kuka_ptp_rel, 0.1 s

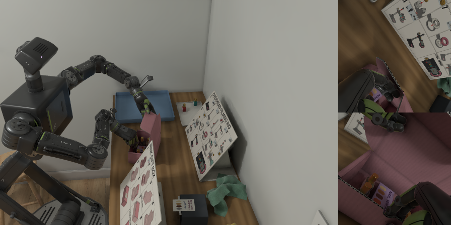R joints 66 -9 -95 97 19 -103 100, 398 151 52, 19 0 -98, 98 0 19, 0, tips 17 39 123, 27 50 124, 6 51 124, -10 43 56, -22 42 51. L joints 43 81 -49 119 90 -37 129, 480 241 193, 42 -90 -14, -42 -32 85, 46, tips 18 -16 124, 23 -75 125, 7 -78 126, -10 -40 66, -21 -40 59. Torso joints 374. Base. Camera 781 -1107 1142, -13 82 -56, 99 17 3

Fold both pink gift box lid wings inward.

L: PTP_REL {A1 -0.81, A2 0.40, A3 -0.50, A4 1.28, A5 -6.47, A6 1.56, A7 2.64}
L: GRIP(47.2)
L: SET_thumb({thumb_x -1.1, thumb_y 0.0, thumb_z -0.3})
L: SET_index({index_x 0.3, index_y -1.0, index_z -0.3})
